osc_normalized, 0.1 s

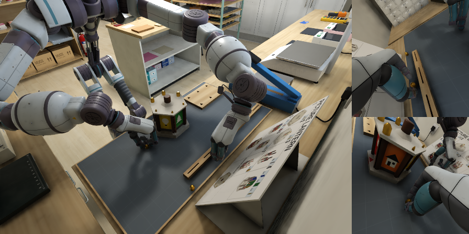R 693 -196 31, 2 2 -100, 63 77 3, 4, tips 21 39 154, 24 72 155, 9 54 93. L 936 -40 40, 0 -3 -100, -15 99 -3, 16, tips 22 -33 153, 23 -84 155, 9 -54 93. Base. Camera 1161 -437 610, -57 49 -66, 70 71 -7

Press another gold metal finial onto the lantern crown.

[0.000, 0.000, 0.000, 0.000, 0.000, 0.000, 1.00, 0.005, 0.022, -0.005, 0.006, -0.029, -0.004, 0.000, 0.000, -0.007, 0.000, 0.000, 0.000, 0.000, 0.000, 0.000, 0.73, 0.000, 0.000, 0.000, 0.000, 0.000, 0.000, 0.000, 0.000, 0.000, 0.000, 0.000, 0.000]
